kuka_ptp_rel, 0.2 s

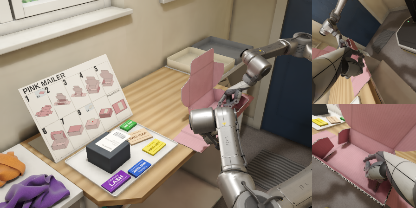R joints 79 63 -69 114 -103 64 -107, 540 -85 821, -21 29 -93, 98 11 -19, 0, tips 27 86 102, 31 119 131, 5 43 70, -11 41 63. L joints 47 80 -33 129 110 -60 -51, 525 236 847, 33 -9 -94, 19 98 -2, 0, tips 27 -85 102, 31 -119 131, 5 -43 69, -10 -40 63. Torso joints 511. Base. Camera 169 1100 1591, 48 -71 -52, -83 -56 0

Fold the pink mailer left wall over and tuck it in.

L: PTP_REL {A1 -7.98, A2 3.38, A3 3.31, A4 1.97, A5 -0.56, A6 9.09, A7 -6.53}
